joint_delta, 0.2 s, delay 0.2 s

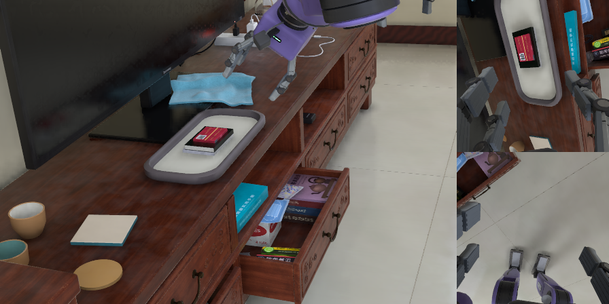R joints 116 38 -56 104 -102 108 -93, 582 81 489, 0 0 -100, 0 -100 0, 128. L joints -25 70 55 137 46 -59 -12, 483 494 461, 55 25 -80, -58 -58 -58, 86. Torso joints 79. Camera -757 1048 924, 85 -33 -41, -39 -92 -8

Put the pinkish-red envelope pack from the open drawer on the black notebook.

done
